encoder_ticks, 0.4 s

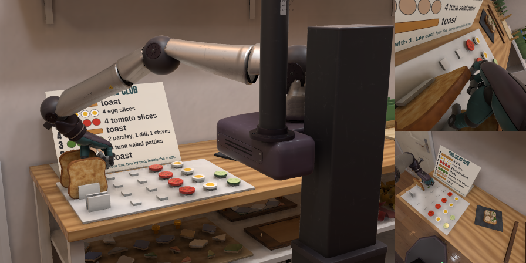R joints -38 86 19 32 133 -94 -58, 550 341 54, -20 -7 -98, 32 -95 0, 29, tips 16 16 107, 16 77 107, 6 44 74, -10 40 66, -22 39 59. Torso joints 854. Base. Camera -831 708 529, 87 -44 -24, -45 -89 -1
1612,3026,2268,2407,3559,979,1384,29,16,16,107,16,77,107,6,44,74,-10,40,66,-22,39,59,854,0,0,2048

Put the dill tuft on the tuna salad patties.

1603,3048,2270,2368,3559,963,1376,29,16,16,108,16,77,107,6,44,74,-10,40,66,-21,39,59,854,0,0,2048
